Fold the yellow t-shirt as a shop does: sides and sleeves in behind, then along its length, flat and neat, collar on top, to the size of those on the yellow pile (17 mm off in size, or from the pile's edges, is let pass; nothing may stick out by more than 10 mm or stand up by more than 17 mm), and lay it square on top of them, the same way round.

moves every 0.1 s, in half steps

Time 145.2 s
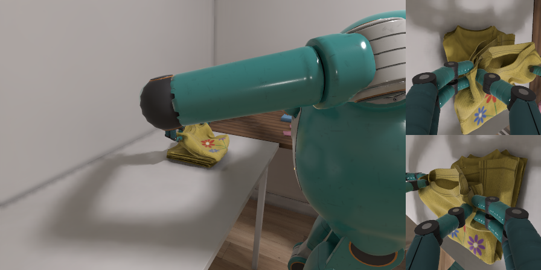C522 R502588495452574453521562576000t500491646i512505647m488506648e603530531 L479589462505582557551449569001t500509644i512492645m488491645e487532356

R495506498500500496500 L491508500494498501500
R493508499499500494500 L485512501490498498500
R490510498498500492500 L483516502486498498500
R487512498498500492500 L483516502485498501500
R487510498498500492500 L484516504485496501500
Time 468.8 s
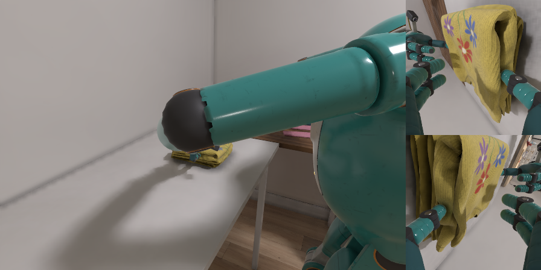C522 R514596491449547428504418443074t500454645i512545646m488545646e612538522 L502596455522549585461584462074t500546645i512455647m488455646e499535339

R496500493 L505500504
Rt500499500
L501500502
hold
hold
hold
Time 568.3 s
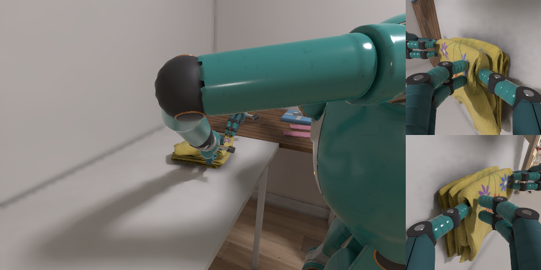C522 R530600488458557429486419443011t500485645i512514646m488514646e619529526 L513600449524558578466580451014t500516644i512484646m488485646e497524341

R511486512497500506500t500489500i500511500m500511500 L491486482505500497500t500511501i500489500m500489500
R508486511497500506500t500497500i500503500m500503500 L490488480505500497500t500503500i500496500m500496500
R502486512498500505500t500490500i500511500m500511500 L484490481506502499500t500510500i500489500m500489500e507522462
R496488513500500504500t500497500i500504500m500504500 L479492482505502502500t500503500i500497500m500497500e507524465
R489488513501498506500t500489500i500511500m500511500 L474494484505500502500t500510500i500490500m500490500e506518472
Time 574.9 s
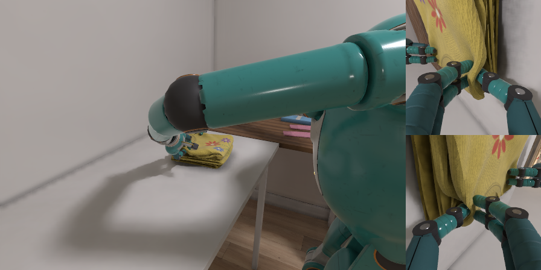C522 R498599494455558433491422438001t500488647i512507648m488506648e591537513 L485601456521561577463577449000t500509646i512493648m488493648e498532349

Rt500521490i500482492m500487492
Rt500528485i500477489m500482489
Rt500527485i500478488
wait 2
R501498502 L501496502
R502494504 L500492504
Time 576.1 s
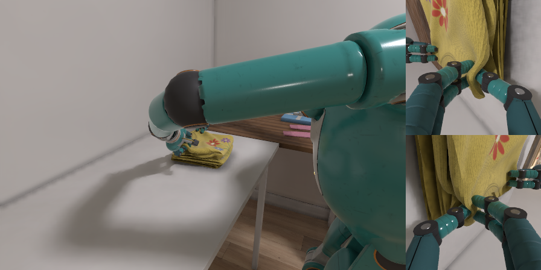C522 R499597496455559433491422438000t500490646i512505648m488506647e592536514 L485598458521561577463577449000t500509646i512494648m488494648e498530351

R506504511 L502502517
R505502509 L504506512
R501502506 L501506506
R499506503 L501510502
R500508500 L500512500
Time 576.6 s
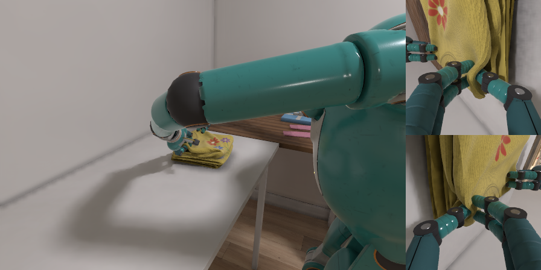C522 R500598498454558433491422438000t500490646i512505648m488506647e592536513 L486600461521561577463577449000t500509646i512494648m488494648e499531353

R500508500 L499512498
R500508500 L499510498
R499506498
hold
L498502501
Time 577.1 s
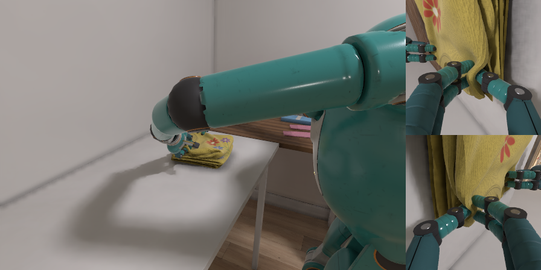C522 R500600498455558433491422438000t500490646i512505648m488506647e591537513 L486602460521561577463577449000t500509646i512494648m488494648e499533354

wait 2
L500500500
hold
Rt500525486i500479489 Lt500475486i500521489m500521489
R499498498t500519490i500485492m500488493 L504496503502500499500t500482490i500514492m500515492
R500494496498500501500t500509496i500495496m500496497 L506494503t500492496i500505497m500505497
R501492493t500493499i500511499m500511500 L508492503504500498500t500508499i500490499m500490499
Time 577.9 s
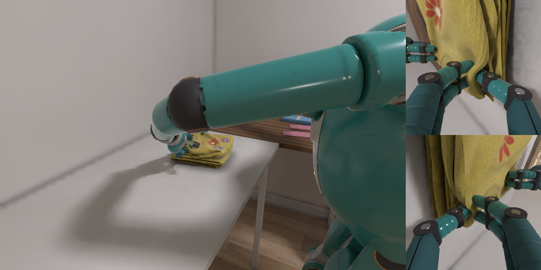C522 R500599497454558433491422438000t500490646i512506648m488507647e591537513 L486601461521560577463578449000t500509646i512493647m488493648e499533353

R502492495496500502500t500499499i500504499m500503500 L508490503506500499500t500502499i500497499m500497499
R504490498t500490499i500512499m500512499 L504490498506502499500t500511500i500489499m500488499
R508490503496498502500t500496500i500505500m500504500 L499490494505502497500t500504500i500496500m500495500
R510488506497498504500t500489500i500511500m500511500 L496488488505500497500t500511500i500489500m500489500
R509490509497500504500t500497500i500504500m500504500 L496490484505500497500t500503500i500496500m500496500
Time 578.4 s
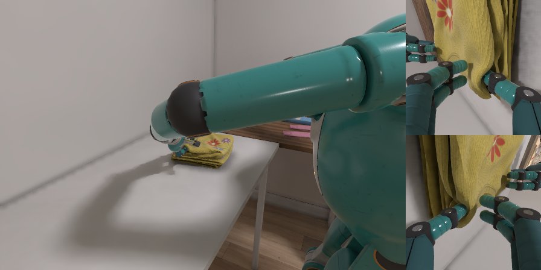C522 R501597497454555431493420440018t500482645i512517647m488517647e594536515 L487598460523556580464581453017t500518645i512484646m488483646e499534350

R509488509t500490500i500511500m500511500 L495490482505502497500t500511500i500489500m500490500
R509488509499498503500t500497500i500504500m500504500 L497492481504502498500t500503500i500496500m500496500
R509488509499498503500t500489500i500511500m500511500 L497490481504500498500t500511500i500489500m500489500
R511492508t500497500i500503500m500503500 L498490483504500498500t500503500i500496500m500496500
R513492504498500501500t500489500i500511500m500511500 L501492484504502498500t500511500i500489500m500489500
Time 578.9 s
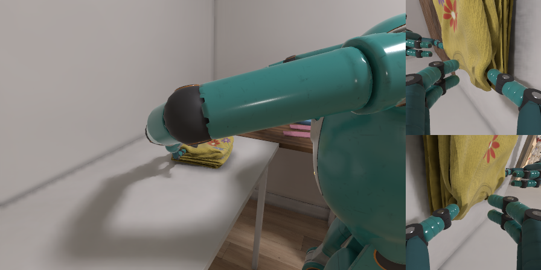C522 R503594499453554430495419441038t500472645i512527647m488527647e597535517 L486596455524553582466583457037t500528646i512474646m488474647e499535344

R513490504t500497500i500503500m500503500 L502494483504502498500t500503500i500497500m500497500
R511490503499500503500t500489500i500511500m500511500 L503494485504500498500t500511500i500489500m500489500
R510492502t500497500i500503500m500503500 L502494486t500513500i500487500m500487500
R510494502t500489500i500511500m500511500e508488507 L500498487502500499500
R508496503t500491500i500509500m500509500 L501498488
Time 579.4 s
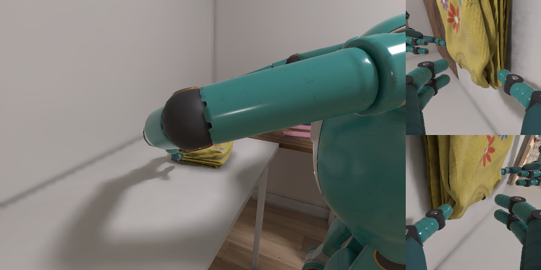C522 R507591500452553430496419442057t500462646i512536647m488537647e601533519 L486594451525550583466585459067t500543646i512459647m488458647e499535339

R505498502 L501500493
L501500497
Ri500502500
hold
R500498500i500501500m500501500 L500498500t500501500i500499500m500499500
R502492499504500498500 L502492499496500502500
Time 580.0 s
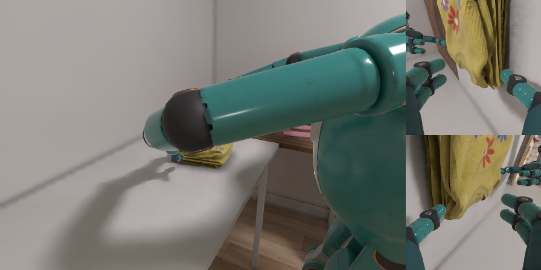C522 R508591501452553430496419442073t500454646i512545647m488544647e601532520 L486594450525550583467585459073t500546646i512456647m488456647e499535338

R505486497507502496500t500499500i500501500m500502500 L504486500493500504500i500498500
R509482495508504494500m500501500 L505480502491500505500t500501500m500499500
R511484494510504493500t500498500i500502500m500502500 L507480501488500504500t500501500m500498500
R510478493511504492500m500501500 L510478502487500505500i500499500
R511478492513504491500t500498500i500502500m500502500 L512476501485500506500t500502500i500498500m500498500
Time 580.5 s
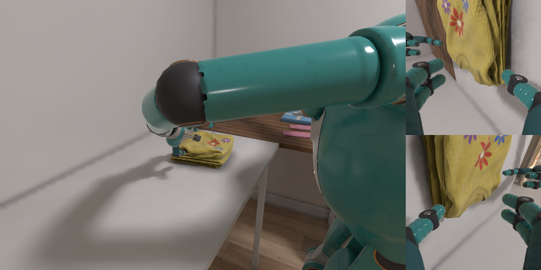C522 R510587499453561436490424435076t500453646i512546647m488546647e605524523 L488589450523558578463580452076t500547646i512454647m488454647e497524340

R511476492513506491500 L513474500484500508500
R511478492512506489500t500498500i500502500m500502500 L513474500482498509500t500502500i500498500m500498500
R512478489514504488500t500499500 L515474499481498507500
R513480486516504487500t500498500i500502500m500502500 L515474499481500507500t500502500i500498500m500498500
R513480486516506487500 L515476499480500508500
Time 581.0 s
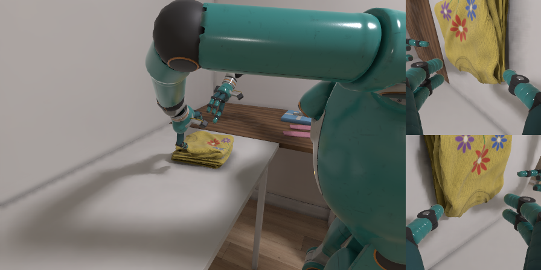C522 R513581497457572446481434428080t500451646i512548647m488548647e608511524 L491583449518570569459569441080t500549646i512452647m488452647e497504346

R512482485516506487500t500498500i500502500m500502500 L517478498479498507500t500502500i500498500m500498500
R513482482516506487500 L518478495479498507500
R512484480516504487500t500498500i500502500m500502500 L519480493479500507500t500502500i500498500m500498500
R511484478516504487500 L520482494479500507500
R510486477515504485500t500498500i500502500m500502500 L520484494479500507500t500502500i500498500m500498500
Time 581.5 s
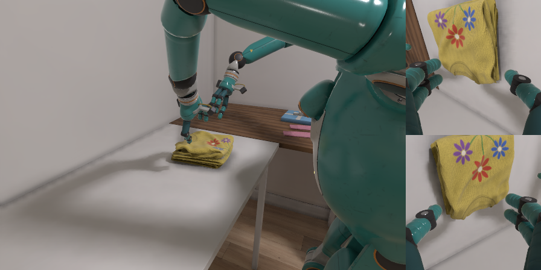C522 R517577492464585461469450420085t500448646i512550647m488550647e606499522 L497577448512584553455552428085t500552646i512450647m488450647e503485357

R509488477515504485500 L518484495479500507500
R507490478514504488500i500502500m500502500 L519486497479500504500t500502500i500498500m500498500
R507492478512504489500t500499500 L520488499481500503500
R507494478512502489500t500499500i500502500m500502500 L516490496482500505500i500498500m500498500
R506494481511502490500 L514490497485500506500
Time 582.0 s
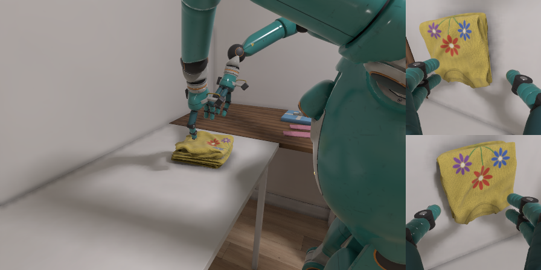C522 R519574487473592473461464415088t500447646i512552647m488552647e601489517 L501574446507592537453536420089t500554646i512448647m488448647e510474366

R506496486509502491500 L512494496487500505500
R504498491
hold
L500500500
hold
R501500502t500503500i500497500m500497500 Lt500496500i500504500m500504500
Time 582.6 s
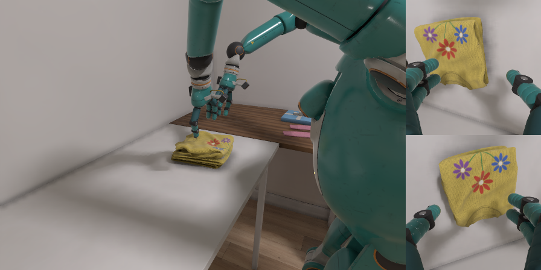C522 R520574485477594477459469414089t500446646i512553647m488553647e599487515 L503573445505595532452530418089t500554646i512447647m488447647e513471370

R505506506t500504500i500498500m500498500 L500508500502500499500t500494500m500503500
R510512511498500501500t500510500i500494500m500494500 L502516499t500496500i500503500
R513518511496500502500t500503500i500496500m500496500 L503522501504500498500t500497500i500505500m500505500
R514520510495500503500t500505500i500492500m500492500 L504522503505500497500t500495500i500509500m500509500
R515522512495500503500t500503500i500496500m500496500 L504526503507500496500t500492500i500511500m500512500
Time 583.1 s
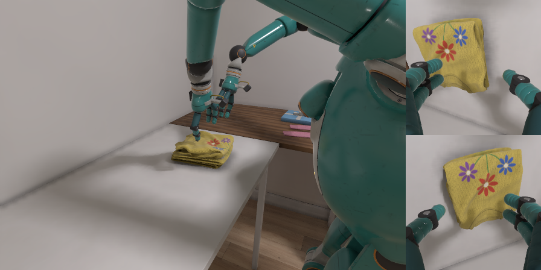C522 R522577487476594475459466415077t500453646i512547647m488547647e602489518 L503577446507594534453533418078t500548646i512453647m488453647e511474370

R514524513495500503500t500502500i500496500m500496500 L504526503507502496500t500491500i500512500m500512500
R511526512495498503500t500498500i500498500m500497500 L504528503507502496500t500493500i500511500m500511500
R513528511493498504500t500506500i500489500m500489500 L502530504507500496500t500493500
R511530508493500504500t500509500i500488500m500488500 L503532505507500496500t500489500i500505500m500505500
R510530506493500504500t500511500i500488500m500488500 L504532507507502496500t500488500i500508500m500508500
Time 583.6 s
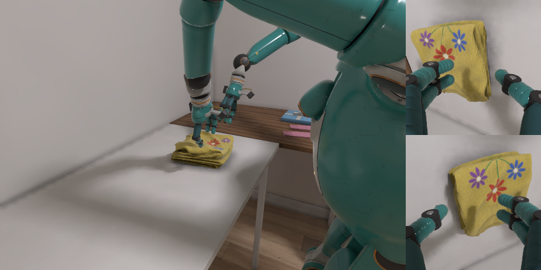C522 R526585490473591469461460417061t500459646i512537647m488537647e606495521 L504585447510591540453540421052t500536646i512467647m488467647e507481369

R507530505493500504500t500512500i500488500m500488500 L505532509507502496500t500488500i500505500
R505530502493498504500t500512500i500487500m500487500 L505532506507500496500i500508500m500509500
R502532499491498505500t500513500i500489500m500493500 L505532509509500495500t500494500
R499532498491500505500t500512500i500494500m500494500 L506530511509500495500t500494500i500505500m500505500
R498530496493500504500t500506500i500495500m500494500 L503528510507500496500t500495500i500505500m500506500
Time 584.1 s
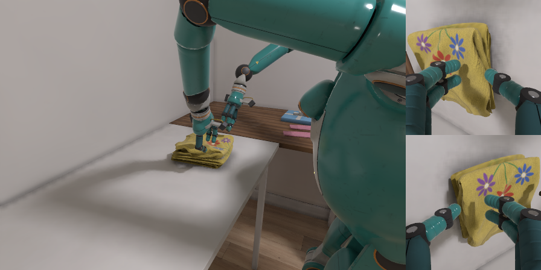C522 R527593490470588462463453420029t500476646i512522647m488523647e607503523 L506593449514587547455547425029t500523646i512476647m488477647e504491368

R497528495495500503500t500503499i500497499m500497499 L503528505i500505500m500505500
R499526494496500502500t500507497i500492498m500493498 L504528503i500501500m500501500
R498526496t500503499i500498499m500498499 L501528502t500495498i500503499m500503499
R499524498t500506498i500496499m500495499 L500524500t500499500i500502500m500501500
R499522498t500507498i500495499m500494499 L499520498
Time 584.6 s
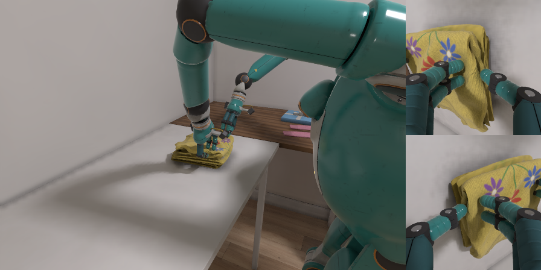C522 R526600489469586460464450421016t500483644i512516646m488517646e606508523 L506601450515587548455549425019t500517645i512480646m488481646e503497370

Rt500498501i500502501m500501501 L499512498
Lt500501500
R501500502 Lt500501500i500502500
Rt500497501 Lm500501500
hold
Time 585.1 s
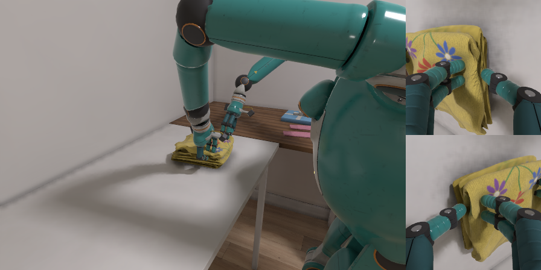C522 R526601489469586460464450421019t500481645i512518647m488518647e605509523 L506602450515587548455549425020t500519645i512482647m488482647e502498370

hold
hold
R498488501 L500490500
R498476501 L500480500
R498470501 L497472499
R496472502 L497470499e498486483
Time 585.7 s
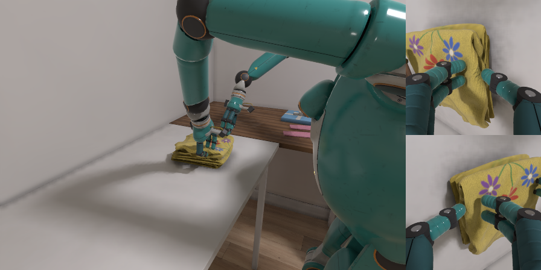C522 R526597489469586460464450421020t500481645i512518647m488518647e606507523 L506598450515587548455549425020t500519645i512482647m488482647e503496369

R491474505 L496470500e497488481
R486476507 L491474500e498488488
R478476509501500502500 L482474505e500490491
R470478511 L477476508501500502500
R464484514503500501500 L473480509
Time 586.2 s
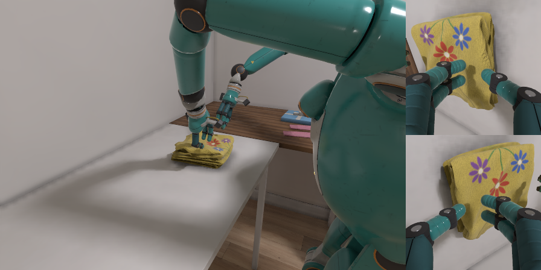C522 R520590492468586461464450421020t500481645i512518647m488518647e605505523 L502590451514587548454549426020t500519645i512482647m488482647e502493366

R464492514504500503500 L471486509499500503500
R466494513 L471490509
R471496513503500501500 L476492510
R484500508 L487498505
R494500501501500502500
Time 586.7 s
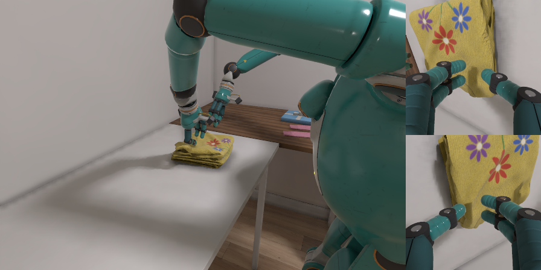C522 R513589495467587462465452420020t500481645i512518647m488518647e600506521 L496589453513587548454548425020t500519646i512482647m488482647e502495366

hold
hold
R498506501502500499500t500499500i500501500m500502500 L498506501498500501500i500499500m500499500
R498512501504500498500t500497500i500503500m500503500 L494512501t500501500
R498516501505502497500 L494516501496500502500
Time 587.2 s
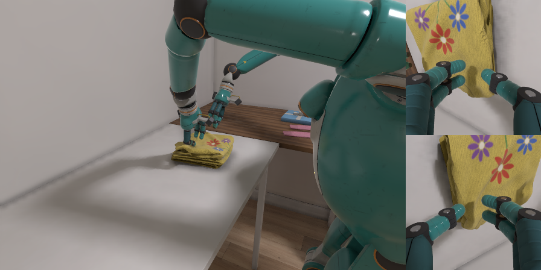C522 R513590495467587464465453419022t500480645i512519647m488519647e599506520 L495590453513587547454547425020t500519646i512482647m488482647e502495366

R498518501507502496500t500497500i500503500m500503500 L496520502i500499500m500499500
R497522499505500497500 L496522502497500504500t500501500i500499500
R500524500505500497500 L496526500
R500526500 L496526502498500501500
R499524498 L498526501
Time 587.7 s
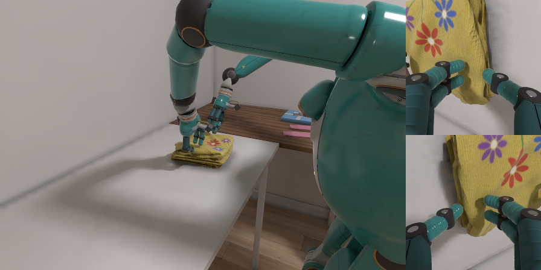C522 R513597495469590468463458417027t500477645i512522647m488522647e596508519 L494597453511589545453545424023t500521646i512481647m488481647e502499369

R499524498 L499524503
R498522496 L500524504
R497520495 L502520504
R497516495 L504518503
R499510498
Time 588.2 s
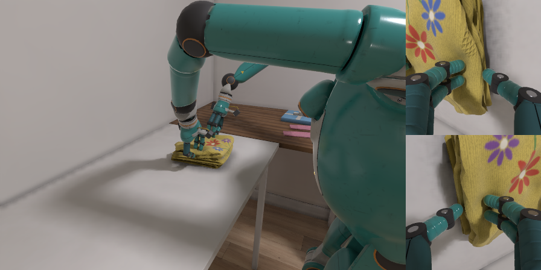C522 R512602494469590468463458417027t500477645i512522647m488522647e594511518 L495602454511589545453545424023t500521646i512481647m488481647e502503371

R500504500 L500504500
hold
hold
R500492500 L500492500
R500482500 L498484501
R499476503 L496476502
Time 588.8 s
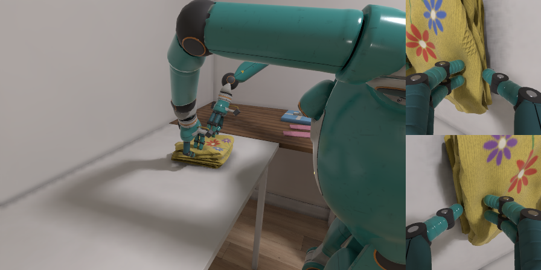C522 R512601494469590468463458417027t500477645i512522647m488522647e594510518 L494600454511589545453545424023t500521646i512481647m488481647e502502371

R499478503 L496474502
R496480502 L496476500
R494482501 L492480502
R489484506 L486484503
R482484509t500501500i500499500m500499500 L479484502
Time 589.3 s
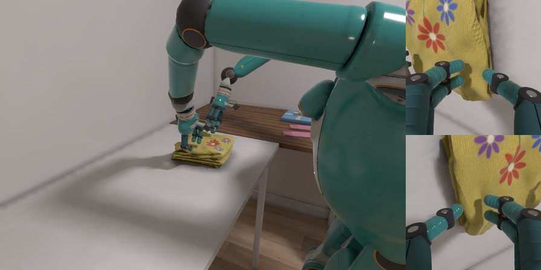C522 R511595495469590468463458417027t500477645i512522647m488522647e595508518 L492594455511589545453545424023t500521646i512481647m488481647e502499370

R479488511498500501500 L477488503
R478492509 L474492507
R479496511498500501500m500499500 L475496508
R480496510 L479496507
R489498506 L488500502
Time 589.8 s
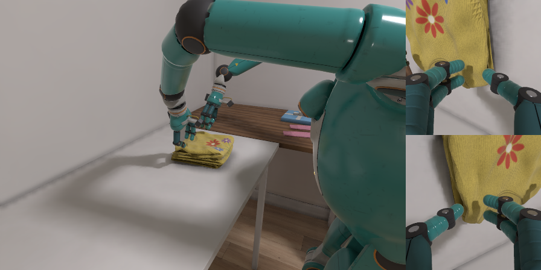C522 R505593498469589467463456418025t500478645i512521647m488521647e591510517 L486592456511589545453545424023t500521646i512481647m488481647e502502370

hold
hold
hold
R497506504 L498504501
R494512505t500503499i500497499m500497499 L494512501
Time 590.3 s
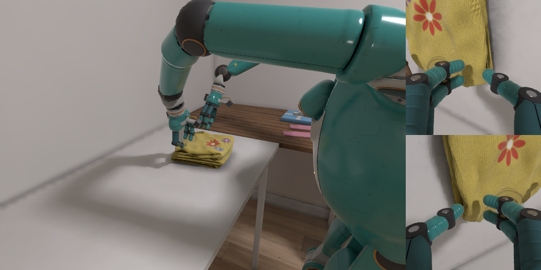C522 R505594498469589467463456418025t500478645i512521647m488520647e591510516 L485593456511589545453545424023t500521646i512481647m488481647e502503370

R493516504t500502500i500498500m500499500 L491518500
R492518502t500503499i500497499m500497499 L493520499
R495520503t500506499i500495499m500495499 L494520501
R496522502t500500501i500500501m500500501 L496522502
R497520499t500498501i500501501m500501501 L499522503
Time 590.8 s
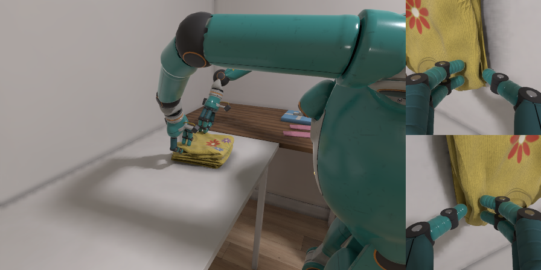C522 R503598499469589467463456418016t500483644i512516646m488516646e589514515 L483598456511589545453545424023t500521646i512481647m488481647e502508371

R496520497 L500522504
R498518496 L500518504
R498516496 L499514503
L501508502
hold
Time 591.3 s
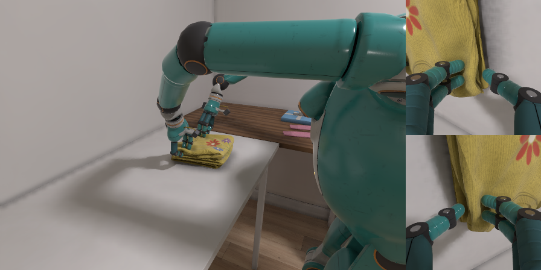C522 R502602498468589467463456418022t500480645i512518647m488518647e588517514 L483602457511589545453545424023t500521646i512481647m488481647e502511373

hold
hold
R502488499 L500488500
R502476499 L499474498
R501466502 L499464498
R504462500t500499500i500502500m500501500 L499462498i500499500m500499500
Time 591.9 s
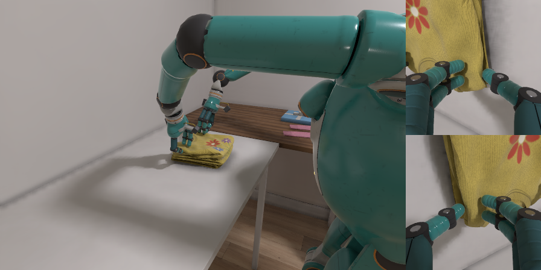C522 R503599498468589467463456418022t500480645i512518647m488518647e589514515 L483599457511589545453545424023t500521646i512481647m488481647e502508372

R506458499 L504458498
R509458495502500499500t500496500i500504500m500504500 L508454494498500501500t500504500i500496500m500496500
R513456491503500496500m500504500 L512450489496498502500
R518456486504502495500i500503500m500504500e509450500 L519450488495498503500
R522460486506502495500t500495500i500506500m500506500 L524458485493500504500t500506500i500494500m500494500
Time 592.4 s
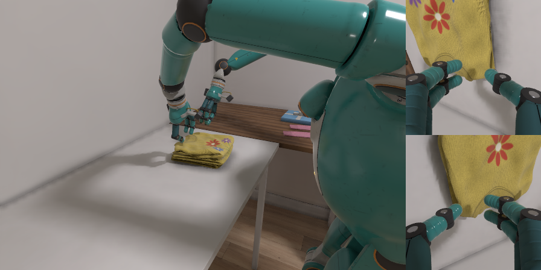C522 R506587496470590469462459417029t500476646i512522647m488522647e592504516 L486585455509590543453542422030t500524646i512477647m488477647e503495369

R525462483506500495500t500497500i500504500m500504500 L526462484491500505500t500503500i500496500m500496500
R526466480505500493500t500491500i500510500m500509500 L528466485492500502500t500510500i500490500m500490500
R525470478504500495500t500497500i500503500m500503500 L530470484492500502500t500503500i500497500m500497500
R526474477504500495500t500490500i500510500m500510500 L531476482492498502500t500510500i500490500m500490500
R526476477504500495500t500497500i500503500m500503500 L531478482494498501500t500503500i500497500m500497500
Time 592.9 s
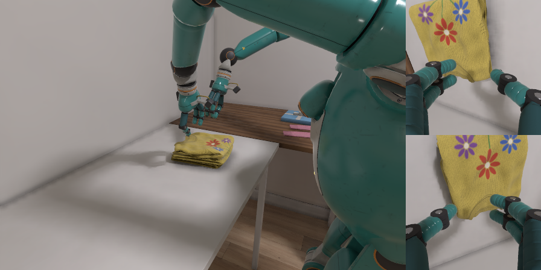C522 R513578491474593474460465415044t500469646i512530647m488530647e595493516 L494577450506593537452535419046t500532646i512469647m488469647e507481369

R526480475504500495500t500489500i500511500m500511500 L534482482494500501500t500510500i500489500m500489500
R526484475503502496500t500497500i500503500m500503500 L534486482494500501500t500503500i500497500m500497500
R523488479t500490500i500510500m500511500 L531490486494500501500t500510500i500490500m500490500
R519492481501500497500t500485500i500516500m500516500 L526492489t500515500i500485500m500485500
R511494490t500485500 L514496493
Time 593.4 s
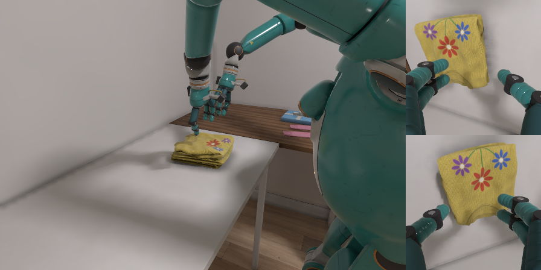C522 R519574485476594476458468415064t500459646i512540647m488540647e598487515 L501573446505594532452531418065t500542646i512460647m488460647e512473369

R504498495
Ri500504499 Li500496499
hold
Lt500497500i500503500m500503500
L503506501t500494500i500501500m500501500
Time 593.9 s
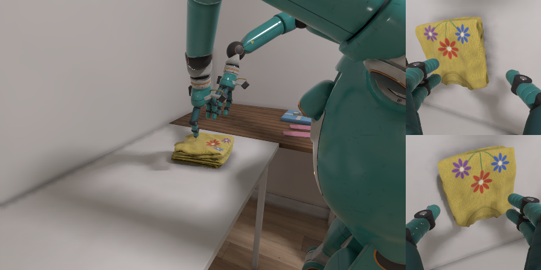C522 R520574484477594477458468415089t500446646i512553647m488553647e599486515 L503573446505594532452531418086t500552646i512448647m488449647e512472368

L505514502502500499500t500489500i500505501m500504500
L505520502504500498500t500496500i500505500m500504500
L505522502506500499500t500495500i500508500m500508500
L506524503506500499500t500495500i500511500m500511500
L508526503506502499500t500494500i500511500m500511500
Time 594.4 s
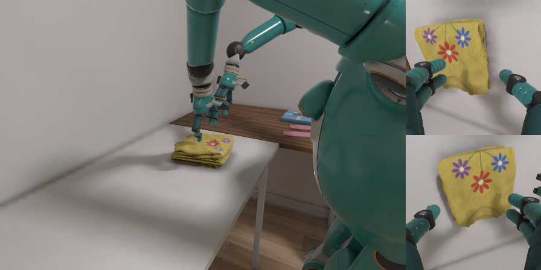C522 R520574484477594477458468415090t500446646i512553647m488553647e599486515 L504578446506593536453534419071t500544646i512456647m488456647e511475369

L508530503506502499500t500494500i500511500m500511500
L508532503505500497500t500491500m500512500
L506532503505500497500t500489500i500505500m500505500
L506532503505500497500t500488500i500509500m500508500
L506532503507502496500t500493500i500507500m500506500
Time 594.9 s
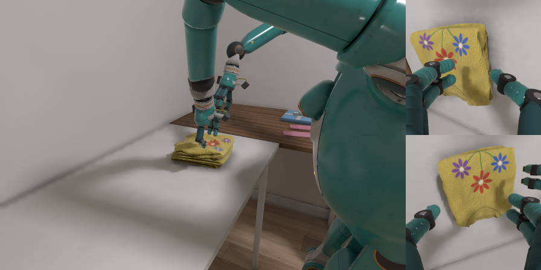C522 R520574484477594477458468415090t500446646i512553647m488553647e599486515 L506587447509591541453540421042t500529646i512470647m488470647e508481370

L507532505507502496500t500494500i500509500m500510500
L505534504506500499500t500494499m500506499
L505534504504500500500t500494500i500506500m500506500
L502532504504500498500t500497499i500503499m500502499
L502530504t500494498i500506498m500506498
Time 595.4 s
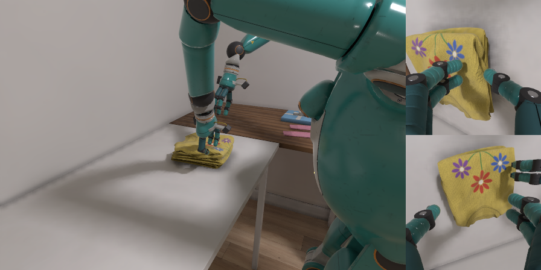C522 R520574484477594477458468415090t500446646i512553647m488553647e599486515 L507595448511589545453544423027t500522646i512478647m488478647e505489371

L501530502t500498500i500503500m500503500
L501526502t500495499i500504499m500504499
L500522500t500491497i500507498m500506498
L500518500t500501500i500499500m500499500
L499514498t500503501i500498501m500498501
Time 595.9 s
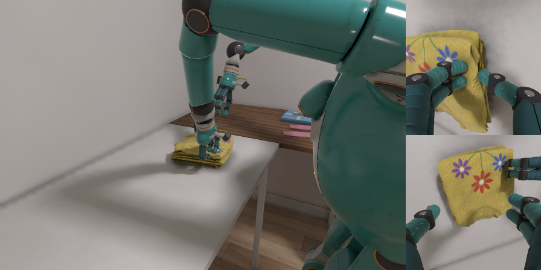C522 R520574484477594477458468415090t500446646i512553647m488553647e599486515 L508602449511589545453545424016t500516644i512483645m488483645e505494373

hold
L500500500i500498501m500498501
Li500499501m500499501
Lm500499501
L500498500
L500488500i500501500
